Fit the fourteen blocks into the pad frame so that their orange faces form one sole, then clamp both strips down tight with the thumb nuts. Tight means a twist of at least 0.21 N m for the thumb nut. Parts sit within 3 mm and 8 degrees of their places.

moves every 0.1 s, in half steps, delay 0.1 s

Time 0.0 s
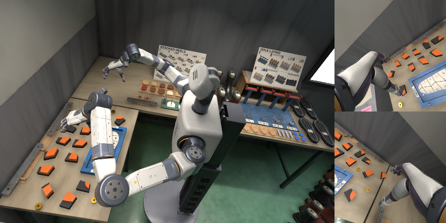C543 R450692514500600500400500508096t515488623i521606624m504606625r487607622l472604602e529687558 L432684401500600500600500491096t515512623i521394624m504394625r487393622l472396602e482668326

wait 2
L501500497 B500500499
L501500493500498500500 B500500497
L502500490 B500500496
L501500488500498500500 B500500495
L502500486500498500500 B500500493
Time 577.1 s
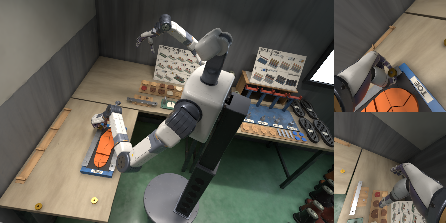C543 R491658560500600500410500543096t515488623i521606624m504606625r487607622l472604602e581652573 L435754467500600500597500474014t515474625i515435625m507456564r490459557l479460552e491714383

L500500500500512500500
L500500500500512500500r500498499l500499499
L500500500500512500500
L500502500500512500500
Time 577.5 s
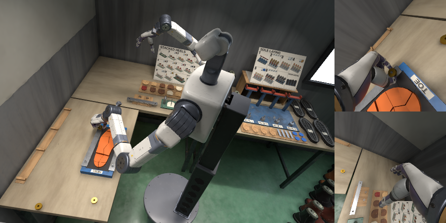C543 R491658560500600500410500543096t515488623i521606624m504606625r487607622l472604602e581652573 L435754467500600500594500466014t516474625i515435625m507455563r490458556l478458551e490713381

L498500501500512500500
L498500501500514500500
L498500501500512500500
L500500500500512500500
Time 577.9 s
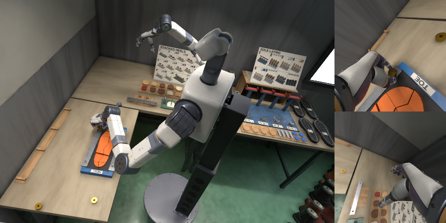C543 R491658560500600500410500543096t515488623i521606624m504606625r487607622l472604602e581652573 L435754467500600500591500458014t517474625i515435625m507455563r490457556l478458550e489712379

L500500500500512500500t498484496i502514496
L500500500500512500500t498482495i503517495
L500500500500512500500t498479494i503519494
L500500500500514500500t498477492i504522492
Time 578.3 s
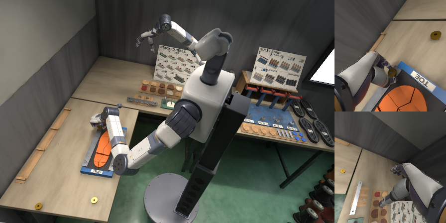C543 R491658560500600500410500543096t515488623i521606624m504606625r487607622l472604602e581652573 L435754467500600500587500450013t518474625i515435625m507455563r490457556l478458550e488711378

L500500500500514500500t498475491i504525490
L500500500500512500500t498472490i505527489
L498500501500512500500t498473490
L498500501500512500500i505528488
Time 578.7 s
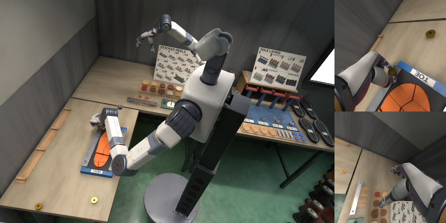C543 R491658560500600500410500543096t515488623i521606624m504606625r487607622l472604602e581652573 L435754467500600500583500444012t518472624i515435625m507455563r490457556l478458550e487711376

L498500501500514500500t497473490
L499500503500512500500
L501500502500510500500
L500500500502508499500
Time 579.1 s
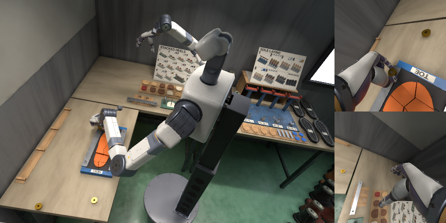C543 R491658560500600500410500543096t515488623i521606624m504606625r487607622l472604602e581652573 L435754467500600500577500437012t519473624i519436625m507455563r490457556l478458550e485709375

Le492492493
L500500500500504500500
L500500500500506500500
L500500500500506500500
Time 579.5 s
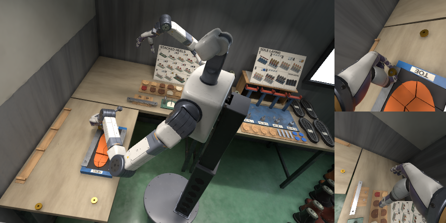C543 R491658560500600500410500543096t515488623i521606624m504606625r487607622l472604602e581652573 L435754467500600500575500434012t520472624i519436625m507455563r490457556l478458550e484708374

L500500500500506500500
L501500502500506500500
L501500502500506500500
L500500500500506500500
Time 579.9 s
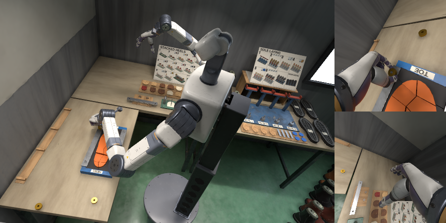C543 R491658560500600500410500543096t515488623i521606624m504606625r487607622l472604602e581652573 L435754467500600500573500432012t520472624i519436625m507455563r490457556l478458550e484708373

L500500500500506500500
L500500500500506500500
L500500500500506500500
L500500500500506500500t494473490
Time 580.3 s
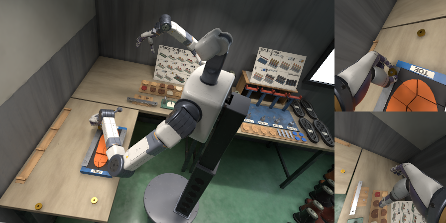C543 R491658560500600500410500543096t515488623i521606624m504606625r487607622l472604602e581652573 L435754467500600500571500430012t520472624i519436625m507455563r490457556l478458550e484707373

L500500500500506500500
L500500500500506500500
hold
L500500500500500500500
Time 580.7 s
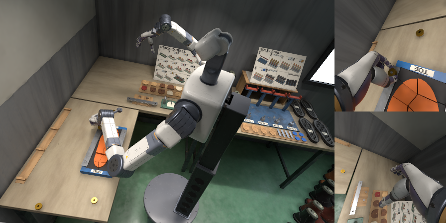C543 R491658560500600500410500543096t515488623i521606624m504606625r487607622l472604602e581652573 L435754467500600500569500428012t520472624i519436625m507455563r490457556l478458550e483707373

hold
hold
hold
hold
L500500500500506500500
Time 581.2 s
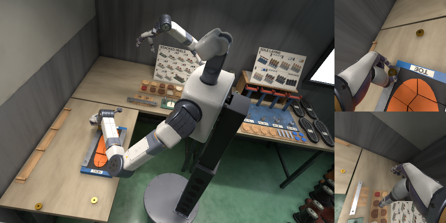C543 R491658560500600500410500543096t515488623i521606624m504606625r487607622l472604602e581652573 L435754467500600500570500429012t520472624i519436625m507455563r490457556l478458550e483707373

L500500500500510500500t493473490
L500500500500512500500
L500500500500512500500
L500500500500512500500
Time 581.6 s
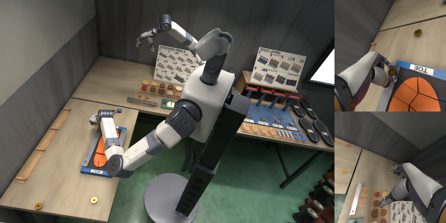C543 R491658560500600500410500543096t515488623i521606624m504606625r487607622l472604602e581652573 L435754467499600500565500424012t520472624i519436625m507455563r490457556l478458550e482706372

L500500500500510500500
L500500500500508500500
hold
L500500500500500500500
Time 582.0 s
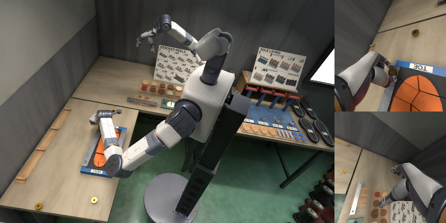C543 R491658560500600500410500543096t515488623i521606624m504606625r487607622l472604602e581652573 L435754467499600500562500422012t520472624i519436625m507455563r490457556l478458550e482705372

hold
Lt492473490
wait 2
Lt495480493i500521492
Lt498493498i500507498
Lt500501500i501499500
Lt500503500i502497500
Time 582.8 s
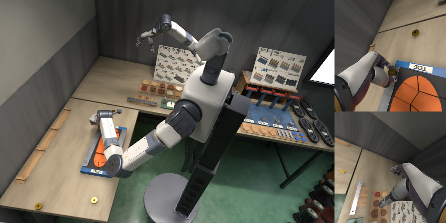C543 R491658560500600500410500543096t515488623i521606624m504606625r487607622l472604602e581652573 L435754468499600500563500422013t521473624i517435625m507455563r490457556l478458550e482706372

Lt499505500i501495500
Lt496510500i500489500m500501505r500502504l500502504
Lt496508500i499491500m500501506r500501503l500501503
Lt496504500i498495500m499500506r500502506l501502505
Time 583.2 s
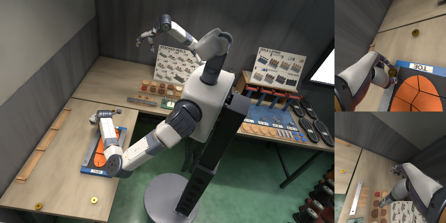C543 R491658560500600500410500543096t515488623i521606624m504606625r487607622l472604602e581652573 L435754467499600500562500422025t519481624i518426625m507456566r490458558l478459553e482705372

Li498499500m499500506r500500504l501501502
Lm500500505r500500504l500500502
Li499500500r500500502l500500502
L500498500r500500502
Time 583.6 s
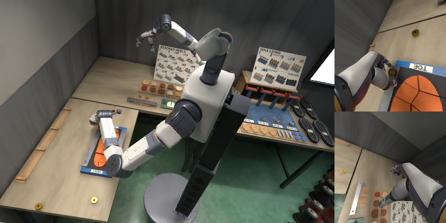C543 R491658560500600500410500543096t515488623i521606624m504606625r487607622l472604602e581652573 L435754467499600500562500422028t516483624i516424625m506457573r490459563l478460556e482705372

L500496500r500500502l500500502
L500492500l500500502
L497488499r500501501
Lr500501501l501501501
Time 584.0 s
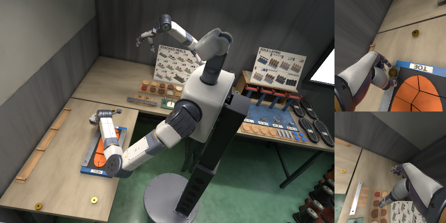C543 R491658560500600500410500543096t515488623i521606624m504606625r487607622l472604602e581652573 L435753467499600500562500422028t516483624i515424625m507456574r490459565l478460559e481705371

hold
hold
L503496501
L504490503
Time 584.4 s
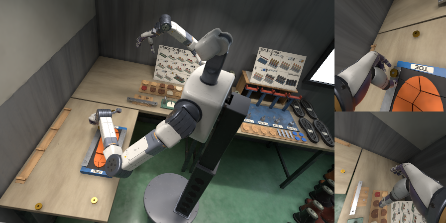C543 R491658560500600500410500543096t515488623i521606624m504606625r487607622l472604602e581652573 L435752467499600500562500422028t516483624i515424625m507456574r490460566l479461559e481705371

L502482508500498500500
L504478516
L508480534500496500500
L513488552500494500500
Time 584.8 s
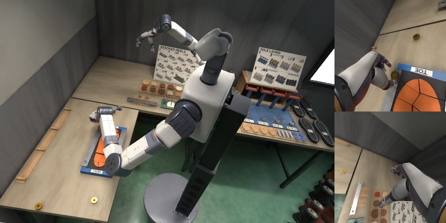C543 R491658560500600500410500543096t515488623i521606624m504606625r487607622l472604602e581652573 L435748471499600500564501423028t516483624i515424625m507456574r490460566l479461559e480705374

L516496571500492500500
L518500580500490500500
L521500586500490500500
L521498586500490500500
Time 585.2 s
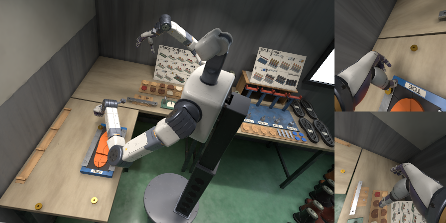C543 R491658560500600500410500543096t515488623i521606624m504606625r487607622l472604602e581652573 L439748486500600500568500427028t516483624i515424625m507456574r490460566l479461559e481707390

L523498585500490500500
L525500584500488500500
L524504582500490500500
L522508579500490500500e515486578
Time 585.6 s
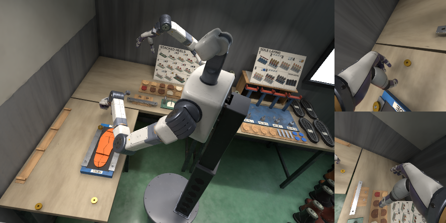C543 R491658560500600500410500543096t515488623i521606624m504606625r487607622l472604602e581652573 L444748504501600500574500432028t516483624i515424625m507456574r490460566l479461559e485706407

L517516565501492502500
L515528546501494502500
L508536525
L504536512e501496511
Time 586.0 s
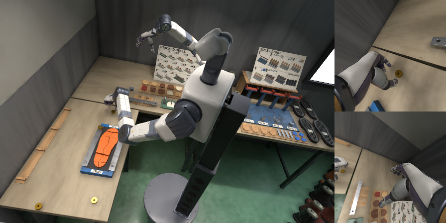C543 R491659560500600500410500543096t515488623i521606624m504606625r487607622l472604602e581652573 L447753514500600500577500436028t516483624i515424625m507456574r490460566l479461559e488705418

L499528503
L497516499e490494498
L499510498
hold
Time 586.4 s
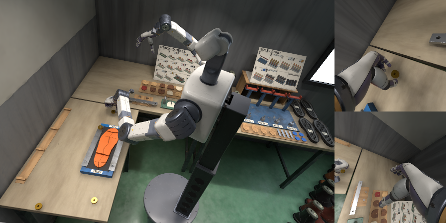C543 R491658560500600500410500543096t515488623i521606624m504606625r487607622l472604602e581652573 L446757515500600500577500436028t516483624i515424625m507456574r490460566l479461559e486704418

hold
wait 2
L500502500500498500500
L500504500
L502506499500498500500
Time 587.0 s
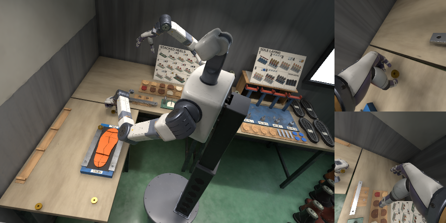C543 R491658560500600500410500543096t515488623i521606624m504606625r487607622l472604602e581652573 L446758515500600500577500436028t516483624i515424625m507456574r490460566l479461559e487704418

L500510500500498500500
L500514500
L499516498499498498500
L499514498
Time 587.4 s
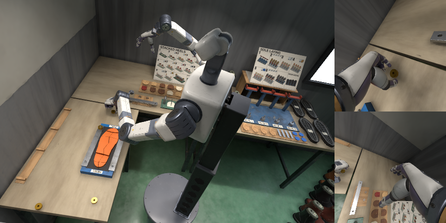C543 R491658560500600500410500543096t515488623i521606624m504606625r487607622l472604602e581652573 L446760514500600500578500437028t516483624i515424625m507456574r490460566l479461559e487704418

L500512500500498500500
L500510500e496496502
L501508502
hold
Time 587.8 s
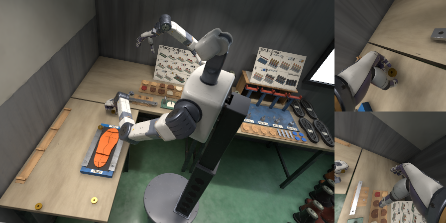C543 R491658560500600500410500543096t515488623i521606624m504606625r487607622l472604602e581652573 L446762514500600500579500438028t516483624i515424625m507456574r490460566l479461559e488704419

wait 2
Lt499495500i500505500
hold
Lt500495500i500505500
Lt500496500i500505500
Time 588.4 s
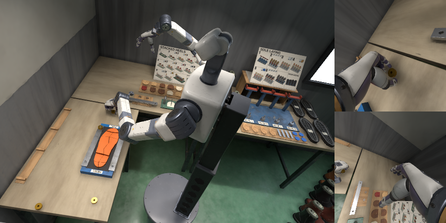C543 R491658560500600500410500543096t515488623i521606624m504606625r487607622l472604602e581652573 L446762514500600500579500438022t515479624i515428625m507456574r490460566l479461559e487704419

Lt500496500i500505500
Lt500496500i500505500
Lt500496500i500505500
Lt500495500i500505500
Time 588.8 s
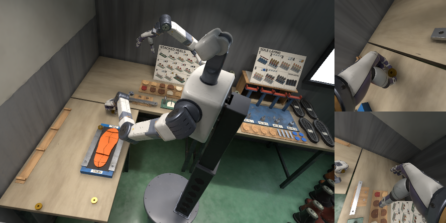C543 R491658560500600500410500543096t515488623i521606624m504606625r487607622l472604602e581652573 L446762514500600500579500438015t515475624i515433625m507456574r490460566l479461559e487704419

Lt500497499i500503499
Lt500493498i501507498m500500498r500500498l500499499
Lt501490497i502510497m500500497r500500497l501500497
Lm500500497r500500497l501500497
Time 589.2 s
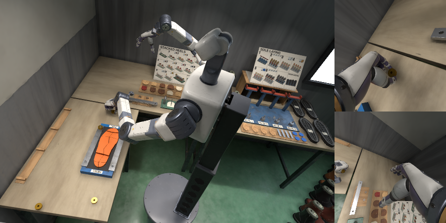C543 R491658560500600500410500543096t515488623i521606624m504606625r487607622l472604602e581652573 L446762514500600500579500438013t515473624i515435625m507456572r490460564l479461558e487704419

Lt500490498i501510497m500500497r500500497l501500497
Lm500500497r500500497
Lt501490498m500500497r500500497l500500498
hold
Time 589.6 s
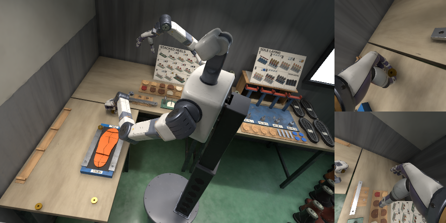C543 R491658560500600500410500543096t515488623i521606624m504606625r487607622l472604602e581652573 L446762514500600500579500438013t515473624i515435625m507456568r490460561l479461555e487704419

Lm500500497r500500497l500500498
hold
L500496500m500500497r500499498l500499498
L500492500
